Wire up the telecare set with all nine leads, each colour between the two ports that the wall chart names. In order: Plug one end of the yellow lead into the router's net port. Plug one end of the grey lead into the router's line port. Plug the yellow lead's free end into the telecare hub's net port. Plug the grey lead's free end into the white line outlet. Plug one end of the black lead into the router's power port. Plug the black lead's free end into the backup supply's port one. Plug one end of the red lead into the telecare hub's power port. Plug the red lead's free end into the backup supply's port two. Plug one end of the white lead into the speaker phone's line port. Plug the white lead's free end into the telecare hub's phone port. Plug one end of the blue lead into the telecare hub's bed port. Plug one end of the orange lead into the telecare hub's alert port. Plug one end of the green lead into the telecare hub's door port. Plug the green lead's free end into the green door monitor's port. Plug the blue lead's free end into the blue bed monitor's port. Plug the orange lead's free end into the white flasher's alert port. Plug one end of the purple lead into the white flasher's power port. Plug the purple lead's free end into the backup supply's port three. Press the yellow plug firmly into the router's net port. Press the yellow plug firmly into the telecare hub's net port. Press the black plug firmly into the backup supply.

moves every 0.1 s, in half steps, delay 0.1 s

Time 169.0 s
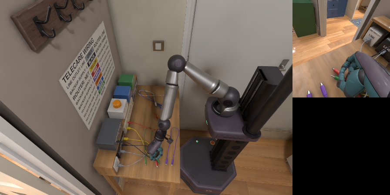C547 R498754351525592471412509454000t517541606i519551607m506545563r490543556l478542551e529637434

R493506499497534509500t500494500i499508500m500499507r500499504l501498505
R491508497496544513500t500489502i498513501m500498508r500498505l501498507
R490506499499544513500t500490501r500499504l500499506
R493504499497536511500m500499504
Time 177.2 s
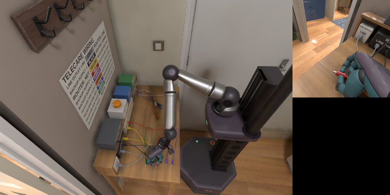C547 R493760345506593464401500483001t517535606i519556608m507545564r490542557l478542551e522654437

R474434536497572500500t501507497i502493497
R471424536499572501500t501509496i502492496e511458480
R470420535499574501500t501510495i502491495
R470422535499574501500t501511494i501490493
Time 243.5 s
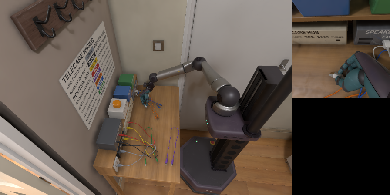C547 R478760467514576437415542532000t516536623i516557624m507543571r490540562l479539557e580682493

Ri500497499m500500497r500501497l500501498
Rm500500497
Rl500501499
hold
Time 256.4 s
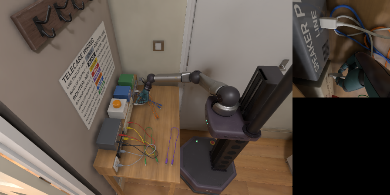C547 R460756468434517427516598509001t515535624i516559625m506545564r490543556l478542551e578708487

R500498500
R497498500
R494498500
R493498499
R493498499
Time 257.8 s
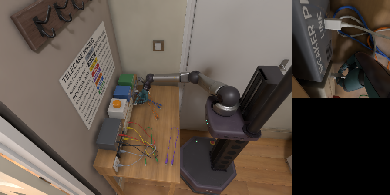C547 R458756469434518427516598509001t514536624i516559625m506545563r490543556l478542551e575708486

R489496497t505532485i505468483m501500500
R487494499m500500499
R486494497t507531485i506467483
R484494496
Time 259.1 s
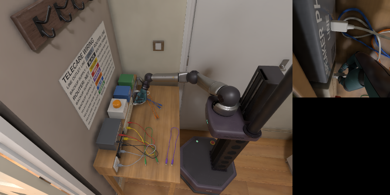C547 R456755470435518426517598509000t509540622i515561626m506545563r490543556l478542551e572707485

R500496489i507464481
hold
R493496490
R489494492
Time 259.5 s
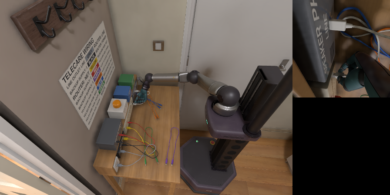C547 R456755469434518427517598509000t511540622i516560626m506545563r490543556l478542551e573707486

R486494492
R481494490
R479494490
R479494490
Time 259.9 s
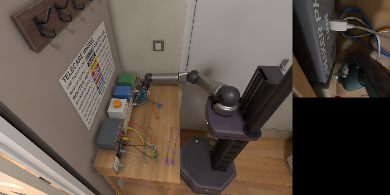C547 R456755470435518427517598509000t510541622i516561626m506545563r490543556l478542551e572707485

R479494490
hold
hold
hold
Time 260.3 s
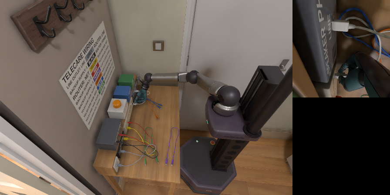C547 R455755470435518426518598509000t508541622i515561626m506545563r490543556l478542551e571707485

R491494489
R498494487
R503496489
R504496487
R501496487
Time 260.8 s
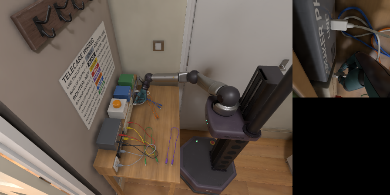C547 R456755469434518427517598509000t510541622i516561626m506545563r490543556l478542551e573707486

R498496487
Rt507528486
hold
R498496490
hold
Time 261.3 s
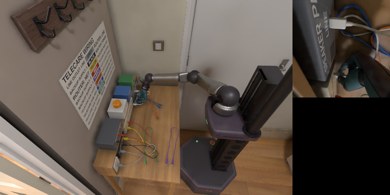C547 R456755469434518427517598509000t511541622i516561626m506545563r490543556l478542551e574707486

hold
R494496492
R491496492
R489496492
R487496493
R484496493
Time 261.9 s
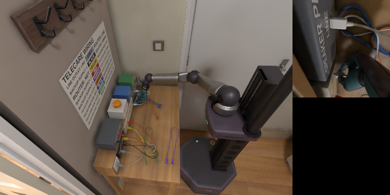C547 R456755469434518427517598509000t510541622i516561626m506545563r490543556l478542551e573707486

R483494492
R480494492
R477494492
hold
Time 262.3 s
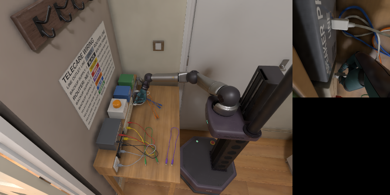C547 R455755469435518427518598509000t508542621i516561626m506545563r490543556l478542551e572707485

hold
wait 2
R483494489
R486496489
R493496490
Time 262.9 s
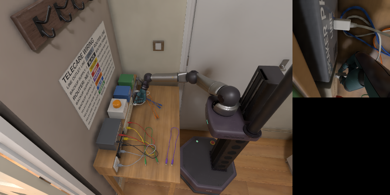C547 R455755469435518426518598509000t506542621i515562626m506545563r490543556l478542551e571707485

R500498492
R505500491
R505500491t505514495i503480493
Rt499501500i499500500
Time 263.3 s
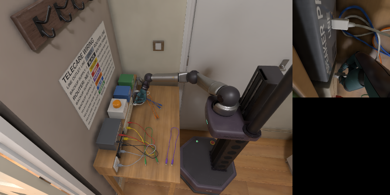C547 R455755469434518427517598509000t508542621i516561626m506545563r490543556l478542551e572707485

R501500493t498499500i499502500
Rt498497499i499504499
Rt501492500i499506499m500500502r500499502l500499501
Rt505489501i499504499m500497504r500498504l500499504
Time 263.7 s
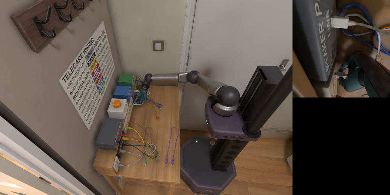C547 R455755468434518427516598509001t507538622i515564626m506545563r490543556l478542551e573707485

Rt507490503i500501500m500499507r500499503l500499503
Rt505495502i500499500m500500504r500497504l501499505
R509498505t503499501i500498500m500500503r500499505l500500503
R517492517m500500502l500500503
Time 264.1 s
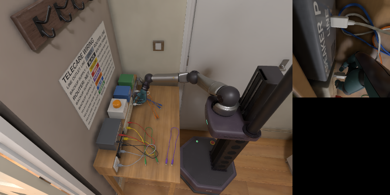C547 R456755468434518427516598509013t513527624i515567626m506543569r490540561l479540556e573708485

R522488521506500500500t501498500i500501500m500500502r500501503l500500502
R519486515514500500500m500500502
R511486505525498500500m500500502r500500501
R507484498537496499500m500500502
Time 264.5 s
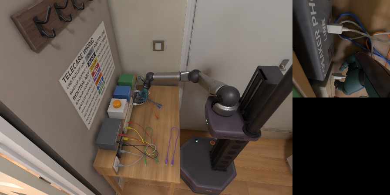C547 R458754472434521428517598513014t514526624i515568626m506543571r490540565l478540559e576706487

R506482494545496499500m500500502l500499501
R505482491548496499500
R505482491548498499500m500501502l501499501
R505484491548498499500
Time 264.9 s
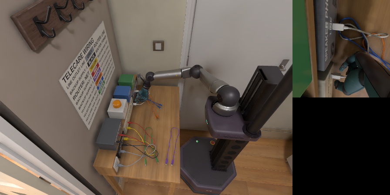C547 R459752471436539434516591538014t514526624i515568626m506542573r490540565l478539559e577698490

R505484491549496498500e489440506
R505486489551496499500e486438503
R505486489551496499500e479438499
R505488489551496499500
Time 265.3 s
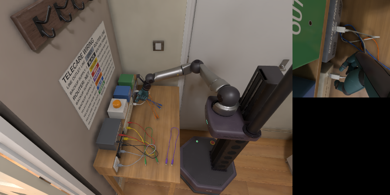C547 R460751471438557446516577562015t514526624i515568626m506543574r490540566l479539560e576687491

R505488486549498498500
R505490486548498499500
R505492486548498499500
R505494486548496499500e457464481
